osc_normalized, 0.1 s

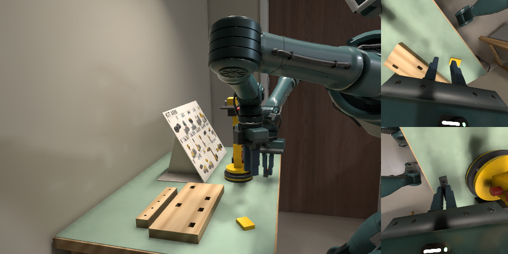R 382 -54 797, 1 0 -100, 98 22 1, 8. L 331 201 891, 0 0 -100, -79 62 -1, 30. Base. Camera 3 922 1164, 58 -79 -18, -81 -58 -5

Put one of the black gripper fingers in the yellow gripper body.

[-0.062, -0.023, 0.016, 0.008, 0.008, -0.113, 1.00, 0.000, 0.000, 0.000, 0.000, 0.000, 0.000, 0.46, 0.000, 0.000, 0.000]
